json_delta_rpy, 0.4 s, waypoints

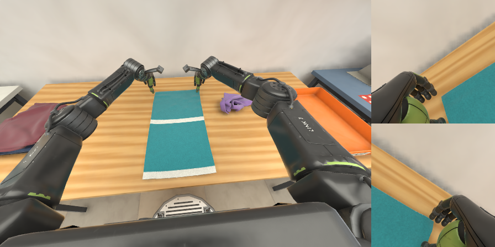R 733 -131 66, 6 8 -99, 100 -3 5, 43, tips 15 18 124, 21 76 125, 4 77 125, -13 77 122, -28 79 109. L 727 130 81, 10 -7 -99, -99 1 -10, 43, tips 15 -18 125, 21 -76 125, 4 -76 125, -13 -76 121, -28 -78 110. Base. Head -5 52. Camera 100 -7 527, 61 -5 -79, -9 -100 0

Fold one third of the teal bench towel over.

{"right": {"position": {"x": -2.0, "y": -0.5, "z": 1.3}, "thumb": {"thumb_x": 0.1, "thumb_y": -0.7, "thumb_z": 0.0}, "index": {"index_x": 0.0, "index_y": -0.1, "index_z": 0.1}, "middle": {"middle_x": 0.1, "middle_y": -0.3, "middle_z": -0.1}, "ring": {"ring_x": 0.0, "ring_y": -0.2, "ring_z": 0.0}, "little": {"little_x": 0.0, "little_y": -0.4, "little_z": 0.0}}, "left": {"position": {"x": -1.9, "y": -0.1, "z": 1.5}, "thumb": {"thumb_x": 0.1, "thumb_y": 0.2, "thumb_z": 0.0}, "index": {"index_x": 0.0, "index_y": -0.2, "index_z": 0.0}, "middle": {"middle_x": 0.1, "middle_y": 0.6, "middle_z": 0.0}, "ring": {"ring_x": 0.0, "ring_y": -0.1, "ring_z": 0.0}, "little": {"little_x": 0.1, "little_y": -0.2, "little_z": 0.0}}, "base": {"forward": 10.0, "left": 0.0, "turn_left": 0.0}}
